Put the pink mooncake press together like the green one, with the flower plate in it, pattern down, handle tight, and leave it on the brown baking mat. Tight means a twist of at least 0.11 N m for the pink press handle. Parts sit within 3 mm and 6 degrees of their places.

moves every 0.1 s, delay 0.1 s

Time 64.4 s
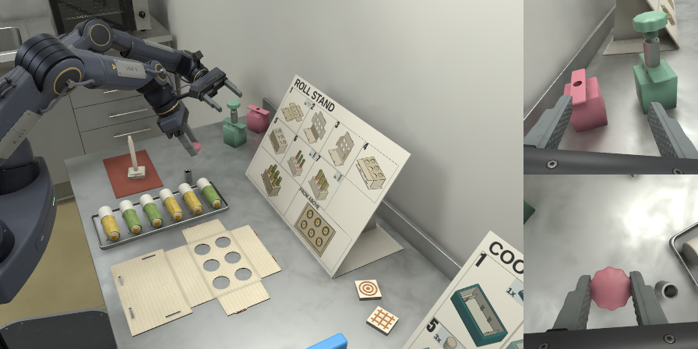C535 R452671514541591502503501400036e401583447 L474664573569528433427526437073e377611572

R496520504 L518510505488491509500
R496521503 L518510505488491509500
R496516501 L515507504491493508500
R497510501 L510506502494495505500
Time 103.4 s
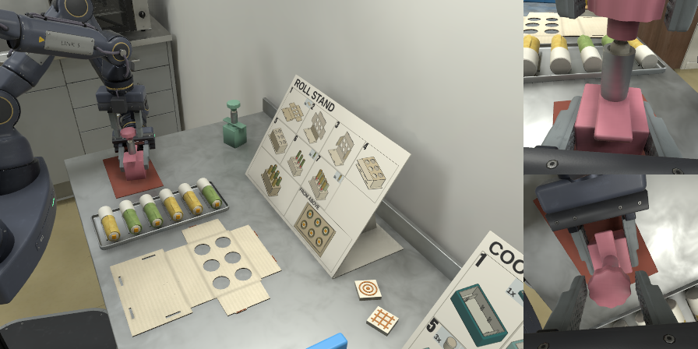C535 R412653504499600501600501505047e360565454 L413675499517526405402499482050e370589565

R499499499500458500500
R500499499501447500500
R500500499501447500500
R499500499500446500500
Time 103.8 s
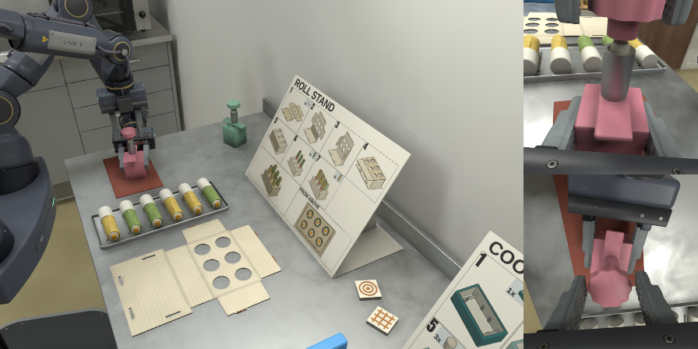C535 R412653504498600500587501549047e364564451 L413675499517526405402499482050e370589565

R499500499500448500500
R499500499500447500500
R499500499500447500500
R499499499500447500500
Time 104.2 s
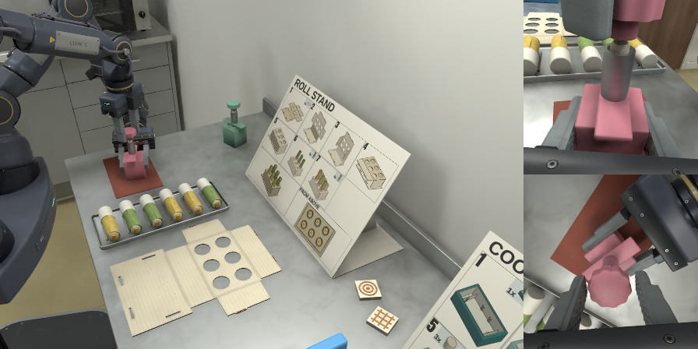C535 R412654504499600499530501595047e370563446 L413675499517526405402499482050e370589565

R499499498500447500500
R499499498501446500500
R499500498500447500500
R499499498500447500500
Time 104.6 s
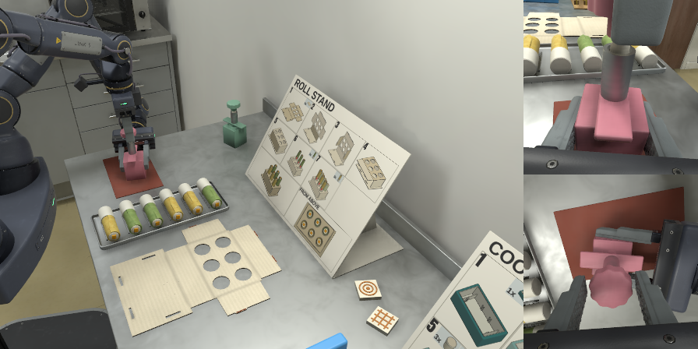C535 R412654504500600499457501590047e376563442 L413675499517526405402499482050e370589565

R499499499500448500500e511502494
R499499499500447500500
R499500499500448500500
R499500499500447500500
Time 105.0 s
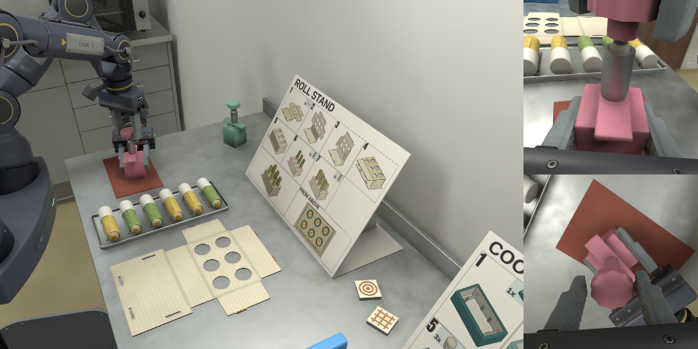C535 R412654504501600499407501536047e381564439 L413675499517526405402499482050e370589565

R500499499500447500500
R499499499500446500500
R499499499500447500500
R499499499500448500500
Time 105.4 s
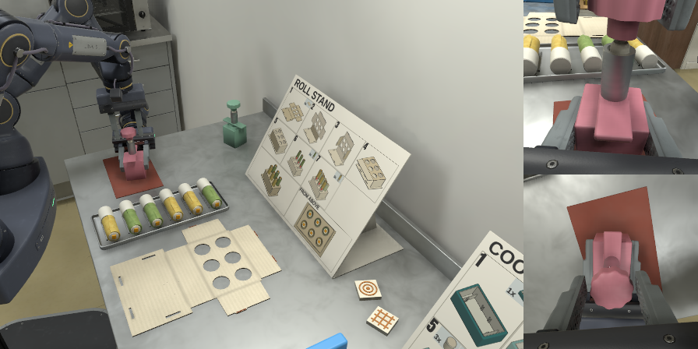C535 R412654504501600499408501462047e387566435 L413675499517526405402499482050e370589565

R499499499500447500500
R499500499500447500500
R499500499500447500500
R499500499500447500500
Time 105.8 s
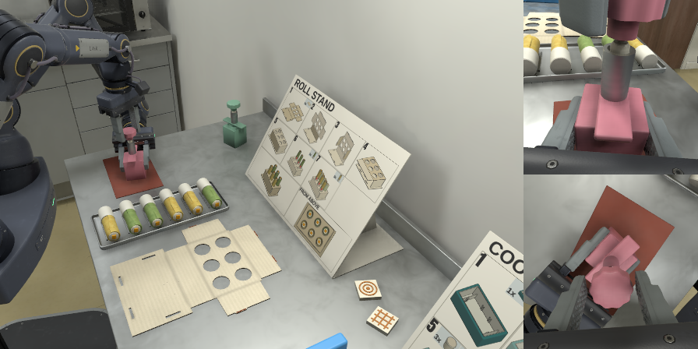C535 R412653504501600500458501409047e393568433 L413675499517526405402499482050e370589565

R499499499501446500500
R500499499500447500500
R500500499500448500500
R499500500500447500500
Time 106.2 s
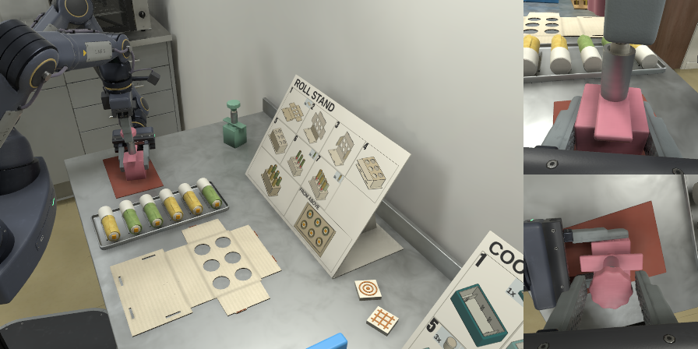C535 R412653504501600501532501405047e398572430 L413675499517526405402499482050e370589565

R499500499500450500500
R499499499500468500500
R499499499500487500500
R499499499
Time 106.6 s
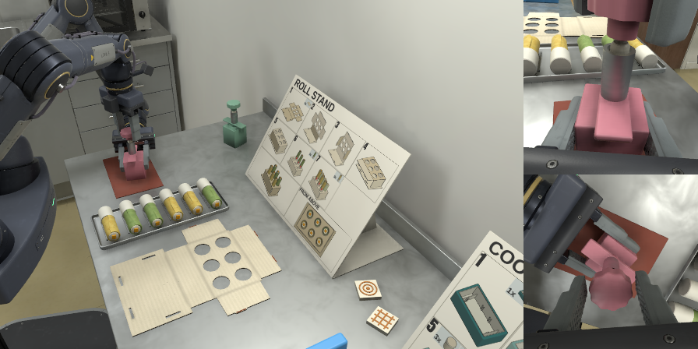C535 R412654504500600501583501444047e403575429 L413675499517526405402499482050e370589565

hold
R499499498501501500497
R499499498501500500508
R499499499500500500500
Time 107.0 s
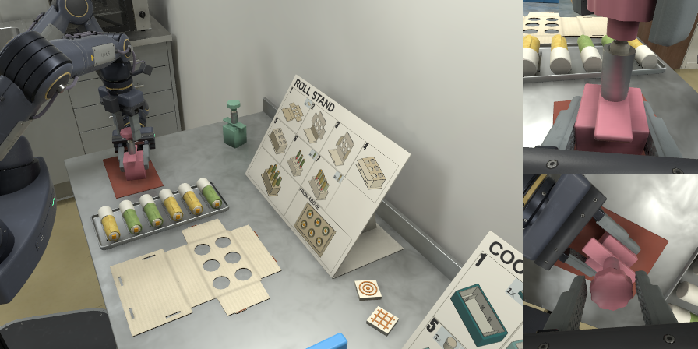C535 R412654505500600501584501445047e403575428 L413675499517526405402499482050e370589565

R499500499500500500497
hold
R500499498500500500500
R499499499500500500508
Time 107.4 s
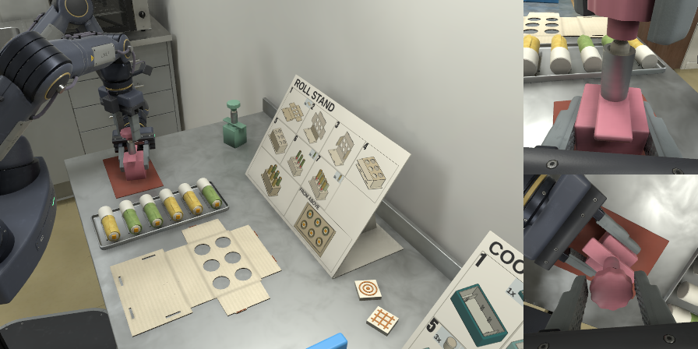C535 R412654504500600502584501445045e403575428 L413675499517526405402499482050e370589565

hold
R499500499500500500497
hold
hold
